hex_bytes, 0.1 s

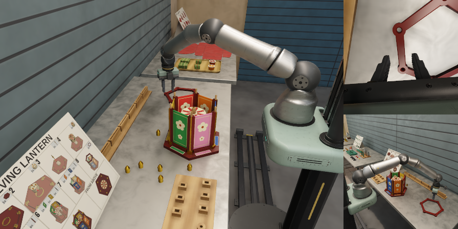R -22 635 1333, 0 100 0, 96 0 28, 42. Base. Camera 1514, 0 52 86, 100 0 0

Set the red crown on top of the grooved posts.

8078018908008008009EB800800800
